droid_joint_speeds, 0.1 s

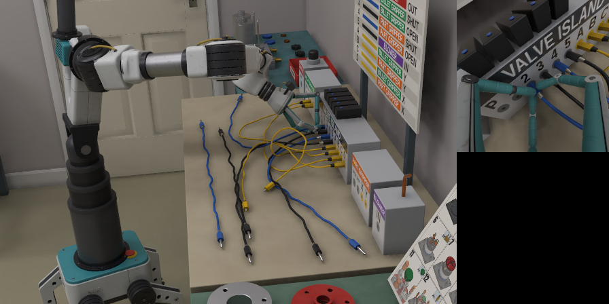R joints 111 49 -118 108 -144 84 74, 693 -369 41, 64 -54 -54, -71 -16 -69, 6, tips 0 0 158, 12 6 167, -12 6 167. Torso joints 251. Base. Camera -250 -1905 877, 33 83 -45, 91 -40 -6

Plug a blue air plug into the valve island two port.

[0.01, 0.02, 0.00, 0.09, -0.01, 0.06, 0.03, 0.95, 0.000, 0.000, 0.000, 0.000, 0.000, 0.000, 0.000, 0.000, 0.000, 0.000, 0.000, 0.000, 0.00]
